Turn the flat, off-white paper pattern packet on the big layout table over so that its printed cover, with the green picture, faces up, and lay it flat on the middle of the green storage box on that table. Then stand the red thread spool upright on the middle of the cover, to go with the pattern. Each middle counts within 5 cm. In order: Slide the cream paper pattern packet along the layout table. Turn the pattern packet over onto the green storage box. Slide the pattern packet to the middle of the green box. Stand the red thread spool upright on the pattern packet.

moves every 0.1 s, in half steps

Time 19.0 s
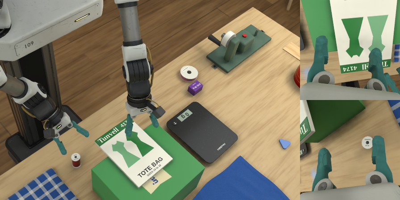C553 R467763397559573465424536446072e408656393 L516740396515593466408500460072e489637469

R478514511492476562500 L477514438490508496500
R478514513499472561500 L481520452492506497500
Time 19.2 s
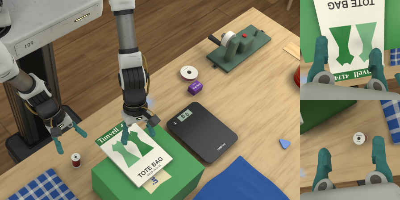C553 R464764397546583468424519438072e417649397 L514742390515592463407500462072e488641465

R482516509504474553500 L487522468494504497500
R487518504505478543500 L491522482
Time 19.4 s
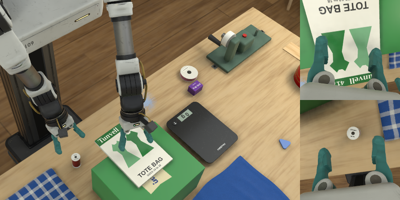C553 R463766398534590473427507432072e425644402 L513745387516591462407501463072e487644463

R494518499503484531500 L495518493498502500500
R501516496503490519500 L498512500
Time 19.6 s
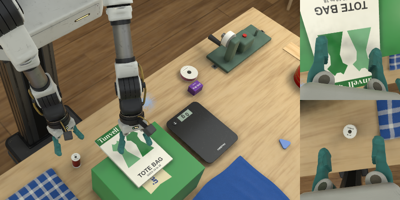C553 R462768398527593476431501428072e431643406 L512747386515591461407500464072e487646462

R502510498 L500506502
R502504500
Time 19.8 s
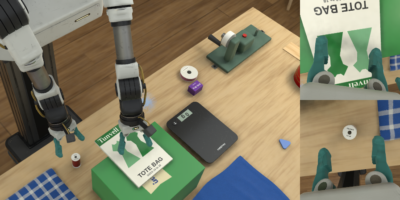C553 R462769398525594477431501427072e433644407 L512747386515591461407500464072e487647462

hold
hold
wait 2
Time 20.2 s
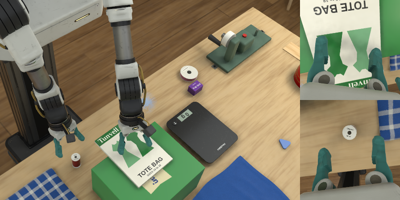C553 R463769397525594477431501428072e434644407 L512747386515591461407500464072e487647462

hold
hold
L499498504
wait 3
L500502502
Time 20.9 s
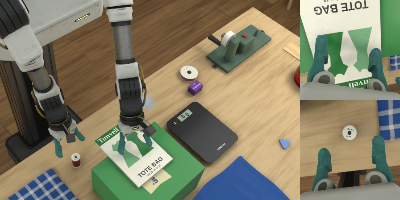C553 R463769397525594477431501428072e434644407 L512747386515591461407500464072e487647462

L500510502
L499516504
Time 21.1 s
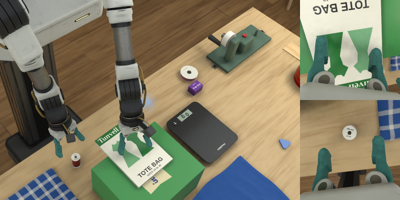C553 R463769397525594477431501428072e434644407 L512748386515591461407500464072e487647461

L499520504
L502518500
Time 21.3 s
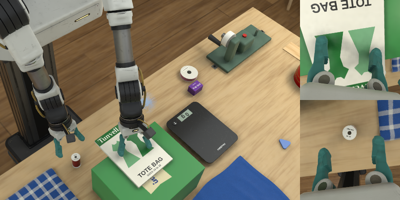C553 R463769397525594477431501428072e434644407 L512750387515591461407500464072e488649461

L507514495
L515508484
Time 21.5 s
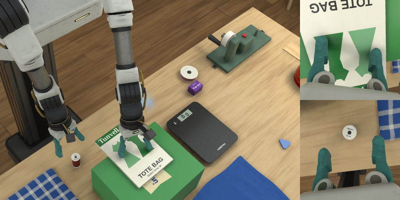C553 R462769398525594477431501428072e434644407 L513752386515591461407500464072e488650460

L529506468
L542504454
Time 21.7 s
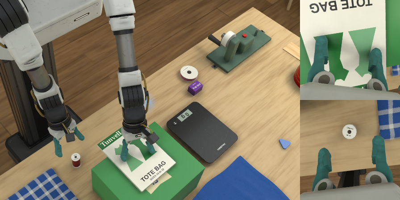C553 R462769398525594477431501428072e434644407 L516752382515591461407500464072e489653460

L551504447
L544504452
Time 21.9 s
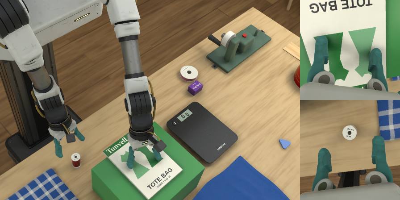C553 R463769397525594477431501428072e434644407 L519752378515591461407500464072e491659459

L534504465
L522504479
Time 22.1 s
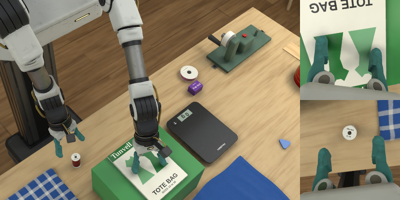C553 R463769397525594477431501428072e434644407 L524752373515591461407500464072e493665458

hold
hold
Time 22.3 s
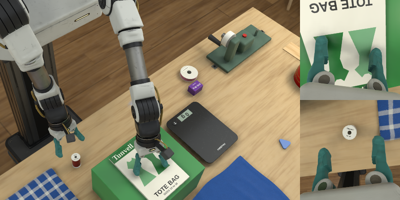C553 R462769398525594477431501428072e434644407 L524752372515591461407500464072e493668458

hold
R504508499 L502494502
R507520493 L501484506
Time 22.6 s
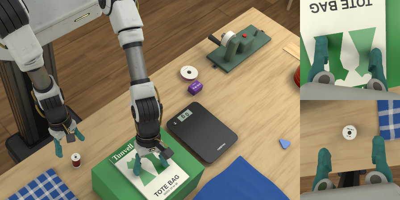C553 R463770397525594477431501428072e434644407 L524752372515591461407500464072e493668458

R512536490 L501468516498498500500
R512544490 L503456533500496500500
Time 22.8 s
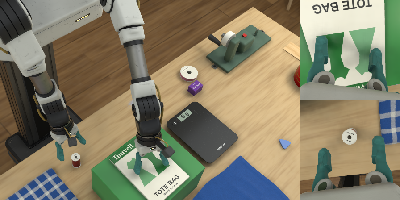C553 R464774396525594477431501428072e435648406 L525749373516591461407500464072e493664459

R511544492 L505450556500492500500
R509540491 L508452576500488500500
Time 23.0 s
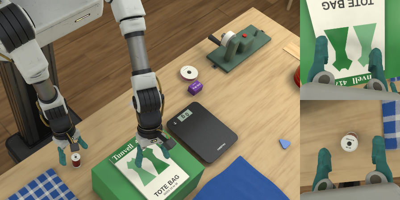C553 R465778395525594477431501428072e436653405 L525745377517591461408500462072e493656461

R507530493 L511456597500486500500
R505520497 L511462609502484500500
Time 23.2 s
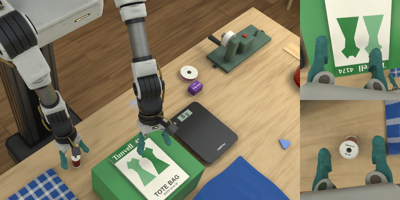C553 R466782394525594477431501428072e437656404 L526740386519590461410500457072e493646465

L512464615502484502500
R500502502 L514464616502484502500
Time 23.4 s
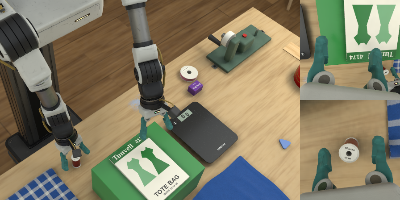C553 R466783393525594477431501428072e438658404 L528737397521590462412500452072e492637470

L513466613502484500500
L513466613502484500500
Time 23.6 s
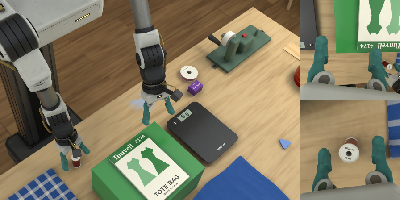C553 R466783393525594477431501428072e437658404 L529734405522590463414500449072e491630476

L513466613502484500500
L511466611502484500500
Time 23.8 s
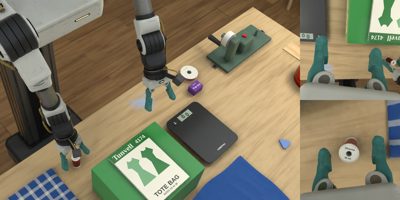C553 R466783393525594477431501428072e437658404 L530731416524590464417500445072e490624482

L511470599500486500500
L510474580500488502500
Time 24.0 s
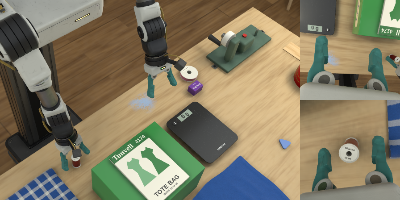C553 R466783393525594477431501428072e437658404 L531727429526590466421500439072e489620488

L507484556502492502500
L505490535502494500500
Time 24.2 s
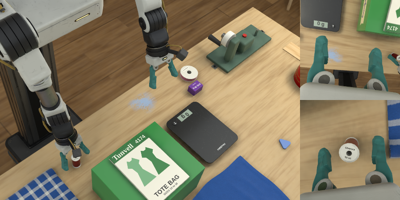C553 R466783393525594477431501428072e437658404 L532725435527590467422499437072e489617492

L501496518
hold
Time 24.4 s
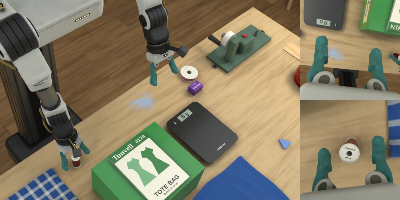C553 R467783393525594477431501428072e438658404 L533725437527590467423500436072e488617493

hold
hold
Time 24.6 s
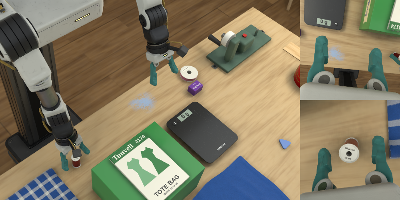C553 R466783393525594477431501428072e438658404 L533725437527591467423500436072e488617493

R500498502500500500460
R500498502500500500460
R498498500500500500460
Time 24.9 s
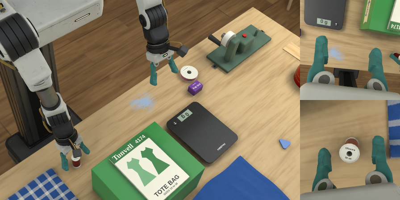C553 R467783393525594477431501428072e438658404 L533725437527591467423500436072e488617493

R498498500498500500460
R498498502498500500460
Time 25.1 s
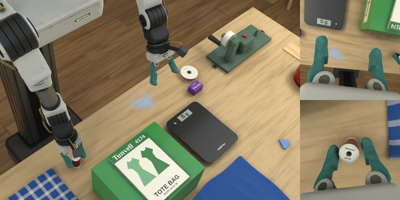C553 R467783393525594477431500428032e438658404 L533725437527591467423500436072e488617493

R500498502500500500468
R500498502
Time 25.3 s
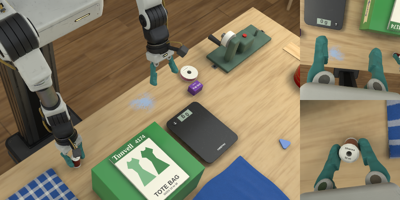C553 R466783393525594477431500428027e438658404 L533725437527591467423500436072e488617493

hold
R500496502
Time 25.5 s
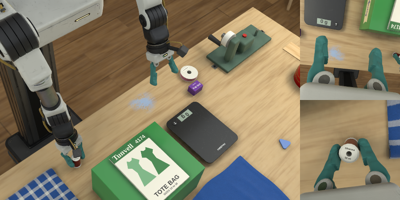C553 R467783393525594477431500428027e438658404 L533725437527591467423500436072e488617493

R502490500
R508476499
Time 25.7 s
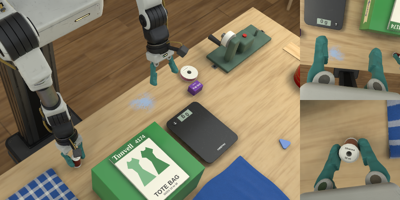C553 R467783393525594477431500428027e438657404 L533725437527591467423500436072e488617493

R517456497500498500500
R528436492
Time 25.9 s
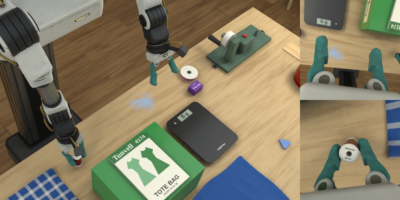C553 R468779393525594477431500427027e438654406 L533725437527591467423500436072e488617493

R540418488500496500500
R551406486500494500500
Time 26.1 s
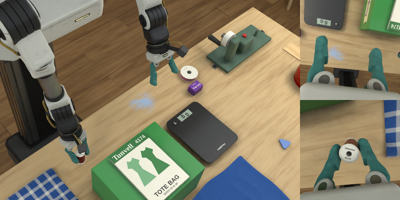C553 R472771391525594477432500427027e439647410 L533725437527591467423500436072e488617493

R557400485500494500500
R561398483500496500500
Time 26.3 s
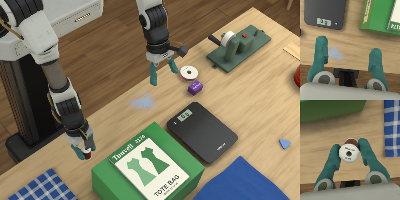C553 R477762390526594478434501425027e440639416 L533725437527591467423500436072e488617493

R561398483500496500500
R566406482500494500500
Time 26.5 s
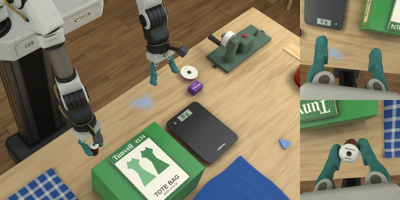C553 R484752388526594478435501424027e442633424 L533725437527591467423500436072e488617493

R572420479500492500500
R583442477500492500500
